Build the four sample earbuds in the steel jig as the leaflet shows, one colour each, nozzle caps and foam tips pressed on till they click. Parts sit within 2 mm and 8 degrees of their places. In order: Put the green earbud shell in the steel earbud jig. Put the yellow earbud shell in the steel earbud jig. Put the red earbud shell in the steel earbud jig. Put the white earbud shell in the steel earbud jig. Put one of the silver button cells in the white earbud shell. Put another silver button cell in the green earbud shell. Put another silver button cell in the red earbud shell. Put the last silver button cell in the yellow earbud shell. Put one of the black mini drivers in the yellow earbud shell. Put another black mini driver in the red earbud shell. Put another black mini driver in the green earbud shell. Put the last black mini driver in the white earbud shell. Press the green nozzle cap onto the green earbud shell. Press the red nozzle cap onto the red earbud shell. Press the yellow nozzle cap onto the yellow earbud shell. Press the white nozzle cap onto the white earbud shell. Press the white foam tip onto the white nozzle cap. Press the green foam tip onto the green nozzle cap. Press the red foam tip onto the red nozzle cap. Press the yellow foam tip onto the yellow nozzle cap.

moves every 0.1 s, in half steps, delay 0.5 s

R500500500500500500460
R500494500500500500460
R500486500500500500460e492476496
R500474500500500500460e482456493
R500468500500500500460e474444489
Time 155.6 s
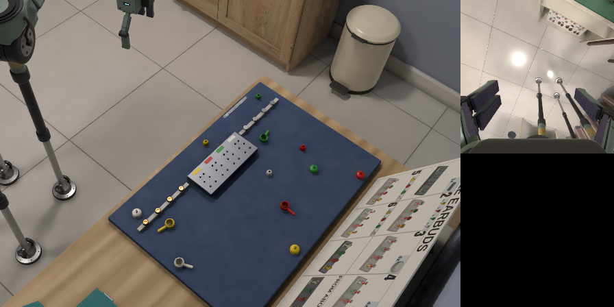C555 R462742512500600500473500404120e407715575

R500462500500500500460e472440486
R500460500500500500460e477448487
R499458498500500500460e492464489
R500458500500500500465e498476491
R500460500
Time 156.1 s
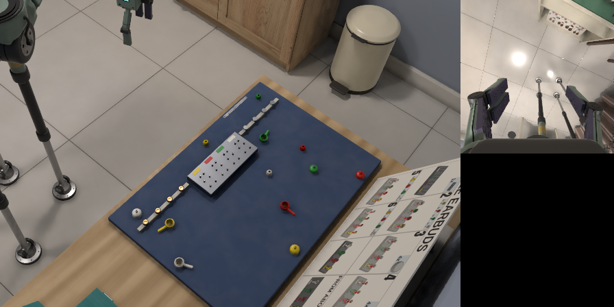C555 R462739513500600500473500404094e406711575

R500464500
R500468500
R501472502
R500480500
hold
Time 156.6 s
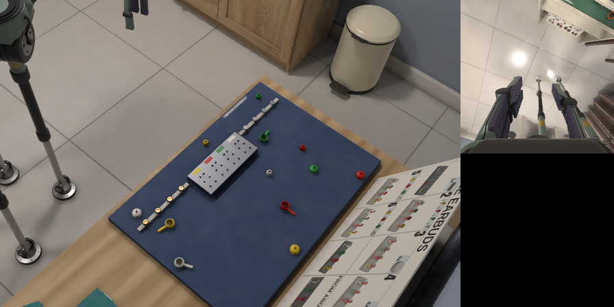C555 R462728512500600500473500404048e402699572

hold
hold
Re507510502
Re523528507
Re537542509
